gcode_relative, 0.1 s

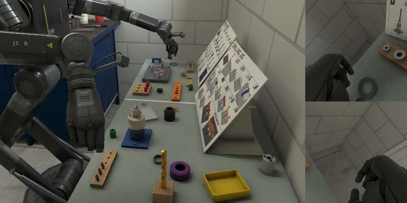R 401 -528 973, 0 0 -100, 42 -91 0, 5, tips 17 32 106, 18 61 108, 6 44 74, -10 40 66, -21 39 60. L 513 561 842, 0 0 -100, -31 -95 0, 33, tips 16 -14 108, 15 -80 110, 6 -43 75, -10 -40 66, -21 -39 60. Base. Camera 589 -980 1334, -12 88 -46, 99 13 -1

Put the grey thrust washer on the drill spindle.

T1 G91 G1 X0.0 Y0.0 Z0.0 A0.0 B0.0 C0.0 S5.2
T2 G91 G1 X0.2 Y0.8 Z-10.2 A0.0 B0.0 C0.0 S32.8
